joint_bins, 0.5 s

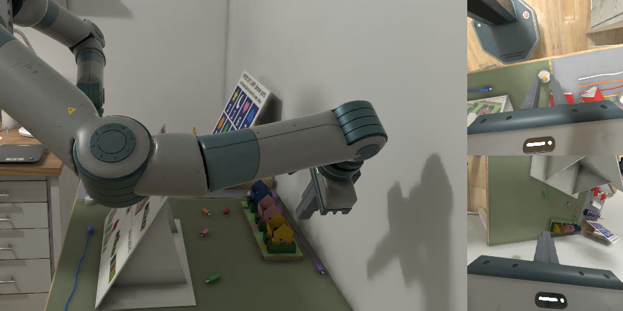R joints 53 38 -32 62 -90 98 -172, 690 -316 1021, -5 65 -76, -5 76 65, 0. L joints 50 64 -106 141 -143 75 -94, 269 293 847, 0 0 -100, 3 100 0, 25. Torso joints 849. Base. Camera 393 -1230 1412, 17 94 -29, 99 -16 5

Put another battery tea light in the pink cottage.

128 128 128 128 128 128 128 0 125 125 125 122 124 124 129 49 128 128 128 128
